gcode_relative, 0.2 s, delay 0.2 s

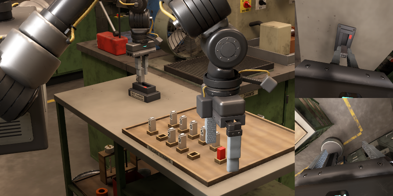R 462 -389 1090, 0 0 -100, 0 -100 0, 110. L 490 569 954, 0 0 -100, -89 -46 0, 19. Camera 173 -1159 1510, 18 92 -35, 98 -20 -4

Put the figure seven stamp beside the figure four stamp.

T2 G91 G1 X0.2 Y-0.4 Z-0.7 A0.0 B0.0 C0.0 S0.4
